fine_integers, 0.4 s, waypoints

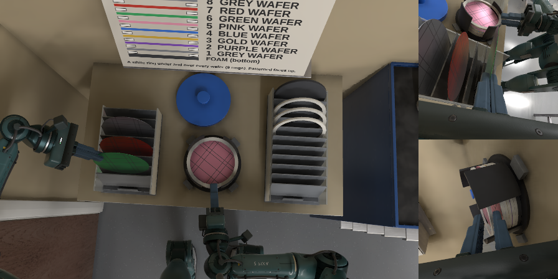R 352 20 907, 93 9 -35, -35 -4 -94, 16. L 416 327 1008, -17 -77 -61, -97 0 26, 0. Base. Camera 309 29 1957, 17 1 -98, 6 -100 0
35162,2039,90700,-15316,13778,-9623,1603,41632,32747,100815,17133,-15157,5493,0,0,0,0

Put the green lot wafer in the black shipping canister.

34740,1860,94193,-17609,14739,-7821,1602,43743,28981,108718,15990,-13737,7645,0,17,2,-1
